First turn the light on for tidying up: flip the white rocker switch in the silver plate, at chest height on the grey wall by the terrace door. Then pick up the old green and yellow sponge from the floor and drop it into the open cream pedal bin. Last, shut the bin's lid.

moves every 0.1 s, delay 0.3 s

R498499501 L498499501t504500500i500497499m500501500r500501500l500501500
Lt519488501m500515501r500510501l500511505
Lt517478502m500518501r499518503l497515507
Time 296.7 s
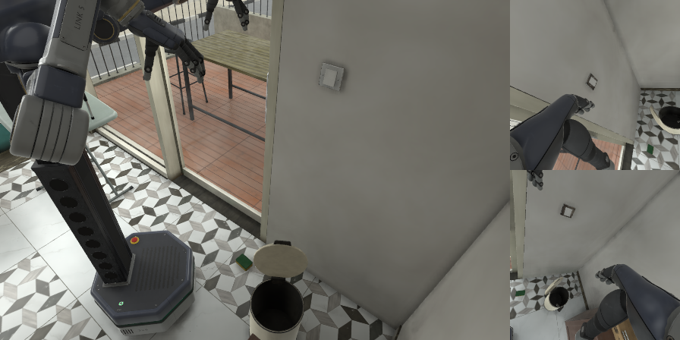C541 R455571411500600500599500512096t515488623i521606624m504606625r487607622l472604602e422564344 L478567490500600500401500487096t515512623i521394624m504394625r487393622l472396602e431553553

Lt510462502m499514502r497518502l496516506
Lt501460498m499517498r497518501l497516504
Lt500458491m500517498r499518499l498516503
Lt500460484m501517497r501517498l500516501
Lt501464478m501516495r502517497l503515500
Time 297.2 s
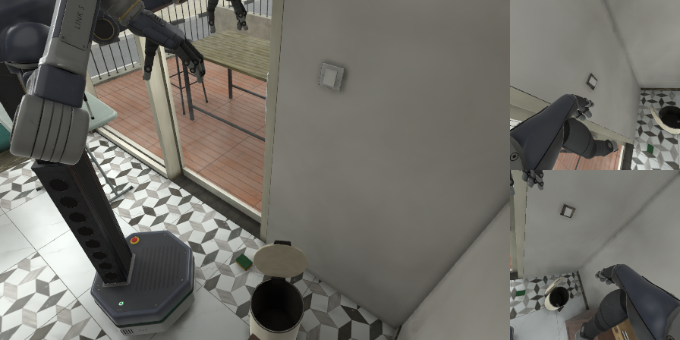C541 R454571411500600500599500512096t515488623i521606624m504606625r487607622l472604602e422564344 L478567490500600500401500487059t531476626i521392623m503414627r485414624l468415610e431553553

Lt500469475m501516494r502516495l505514499
Lt500480480m501515493r502516494l506514498
Lm501514492r502515493l505513497
Lm500513491r502514492l505513496
Lt500499498m500512490r502513491l505513495
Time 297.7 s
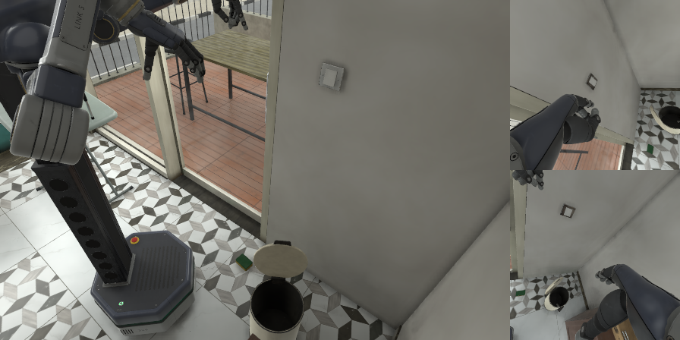C541 R454571411500600500599500512096t515488623i521606624m504606625r487607622l472604602e422564344 L478567490500600500401500487000t532422596i521392623m505442619r487442618l472439610e431553553

Lm500511490r502512490l504513494
Lt503500499m500510489r501512490l505512493
Lt504500499m500509489r501511489l507511493
L497500501t504500499m500508488r501510488l507510492
Lt504500499m500507488r501509488l509507493
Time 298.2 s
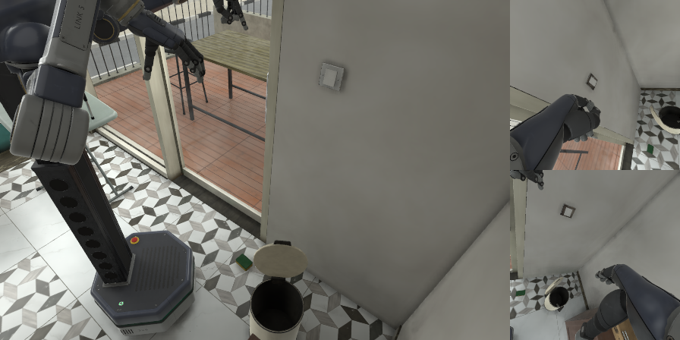C541 R454571411500600500599500512096t515488623i521606624m504606625r487607622l472604602e422564344 L478567490500600500401500487000t533419591i521392623m505461603r490463604l475458604e431553553

L498499501t504500499m500506488r501507488l507501496
Lt504500499m500504490r501504490l506500496
Lt495501501m500501492r501502492l505501496
L500502501500500499500t492500502m500499494r500500494l505501496
L507510501501499496500m500498495r500500494l505501496
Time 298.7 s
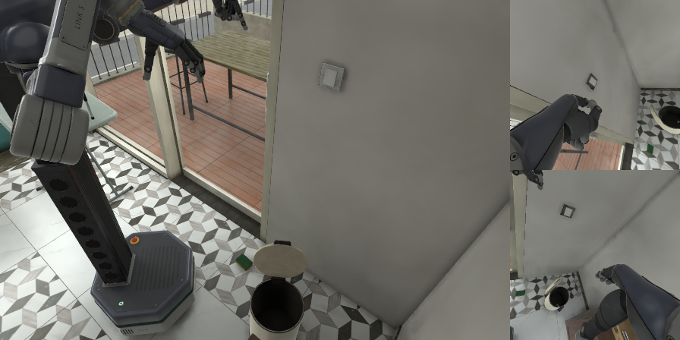C541 R454571411500600500599500512096t515488623i521606624m504606625r487607622l472604602e422564344 L477567490500600500401500487000t540419589i521392623m505472584r492476586l481469594e431553553

L516519502502497492500m500498495r500499494l504500496
L524529503503495489500t499500500m500498495r500499495l504500496
L529535503504495487500m500498496r499499495l504500496
L531537503504495485500m500497496r499498495l504500495e503518502
L532538503504494485500m500497496r499498495l504500495e504516499
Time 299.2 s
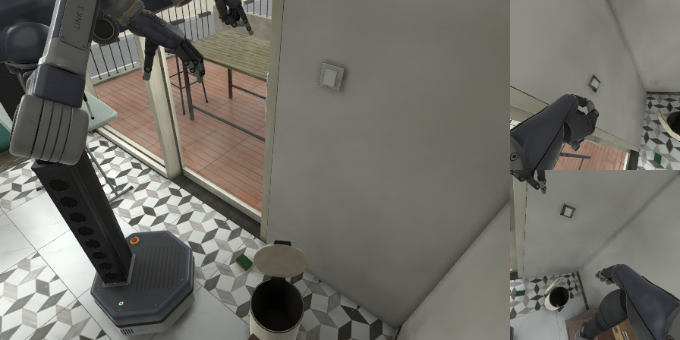C541 R454570411500600500599500512096t515488623i521606624m504606625r487607622l472604602e422564344 L485575491510599503402511483000t532419591i521392623m505469575r492475576l483471589e432557554

L532538503504494485500m500497496r500498495l504500495e506518496
L531539502504495484500m500497496r500498495l504501495e507522494
L531539502504495484500m500497497r499498496l503501495e508522491
L532539502504494485500m500497497r499497496l503500495e510524486
Re500500500 L533539502504494485500m500496497r499497496l502500496e510525482
